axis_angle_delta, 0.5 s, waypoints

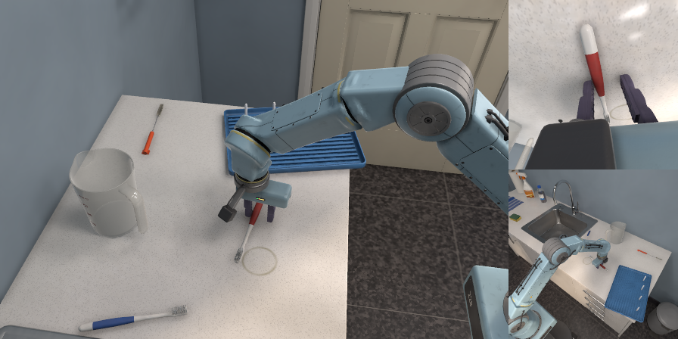R 644 -127 928, 1 0 -100, -99 14 0, 36. Camera 542 532 1708, 10 -70 -70, -99 -15 1

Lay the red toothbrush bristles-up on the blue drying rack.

position: 0.1 0.0 -0.5
